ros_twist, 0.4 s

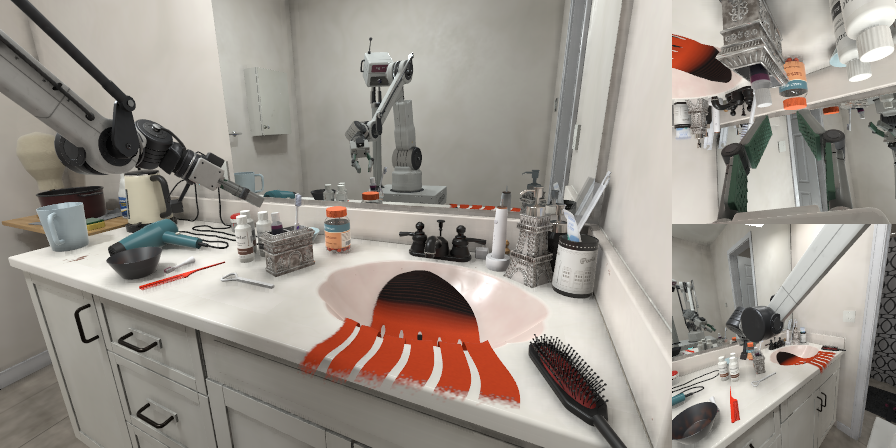R 677 -28 178, 68 -46 -57, 53 84 -4, 30. Base. Camera 77 -581 325, 84 47 -26, 48 -88 -5

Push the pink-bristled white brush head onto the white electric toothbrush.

twist: {linear: {x: -0.058, y: 0.223, z: -0.107}, angular: {x: 0.20, y: 0.75, z: 0.58}}
gripper: {position: 0.030}
cmd_vel: {linear: {x: 0.000, y: 0.000}, angular: {z: 0.000}}
